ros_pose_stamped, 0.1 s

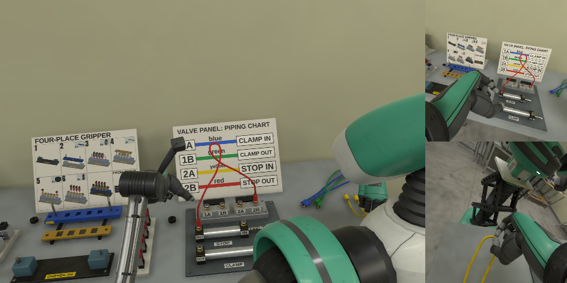R 332 -266 985, -6 -5 -100, -79 61 1, 0, tips 18 38 106, 19 53 108, 7 45 63, -10 43 56, -22 42 51. L 396 293 1193, 17 -62 -77, -97 -26 0, 15, tips 15 -26 125, 15 -68 126, 7 -44 74, -10 -40 66, -21 -39 59. Base. Camera -272 415 1673, 85 -26 -45, -32 -95 -6
right_pose: {position: {x: 0.3323, y: -0.2662, z: 0.9855}, orientation: {x: 0.440, y: -0.897, z: 0.010, w: 0.036}}
right_gripper: {position: 0.0000}
right_thumb: {thumb_x: 0.0176, thumb_y: 0.0380, thumb_z: 0.1065}
right_index: {index_x: 0.0189, index_y: 0.0534, index_z: 0.1079}
right_middle: {middle_x: 0.0067, middle_y: 0.0450, middle_z: 0.0627}
right_ring: {ring_x: -0.0098, ring_y: 0.0429, ring_z: 0.0556}
right_little: {little_x: -0.0218, little_y: 0.0417, little_z: 0.0509}
left_pose: {position: {x: 0.3963, y: 0.2925, z: 1.1928}, orientation: {x: 0.746, y: -0.573, z: 0.271, w: 0.207}}
left_gripper: {position: 0.0148}
left_thumb: {thumb_x: 0.0150, thumb_y: -0.0259, thumb_z: 0.1245}
left_index: {index_x: 0.0149, index_y: -0.0677, index_z: 0.1256}
left_middle: {middle_x: 0.0067, middle_y: -0.0437, middle_z: 0.0739}
left_ring: {ring_x: -0.0097, ring_y: -0.0399, ring_z: 0.0659}
left_little: {little_x: -0.0211, little_y: -0.0394, little_z: 0.0594}
base: {forward: 0.0000, left: 0.0000, turn_left: 0.000}

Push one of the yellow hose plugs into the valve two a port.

right_pose: {position: {x: 0.3376, y: -0.2619, z: 0.9912}, orientation: {x: 0.413, y: -0.910, z: -0.004, w: 0.042}}
right_thumb: {thumb_x: 0.0187, thumb_y: 0.0460, thumb_z: 0.1021}
right_index: {index_x: 0.0203, index_y: 0.0459, index_z: 0.1035}
right_middle: {middle_x: 0.0067, middle_y: 0.0448, middle_z: 0.0633}
right_ring: {ring_x: -0.0099, ring_y: 0.0431, ring_z: 0.0553}
right_little: {little_x: -0.0215, little_y: 0.0417, little_z: 0.0510}
left_gripper: {position: 0.0145}
left_thumb: {thumb_x: 0.0147, thumb_y: -0.0251, thumb_z: 0.1245}
left_index: {index_x: 0.0148, index_y: -0.0674, index_z: 0.1255}
left_middle: {middle_x: 0.0066, middle_y: -0.0432, middle_z: 0.0735}
left_ring: {ring_x: -0.0098, ring_y: -0.0398, ring_z: 0.0659}
left_little: {little_x: -0.0208, little_y: -0.0395, little_z: 0.0594}
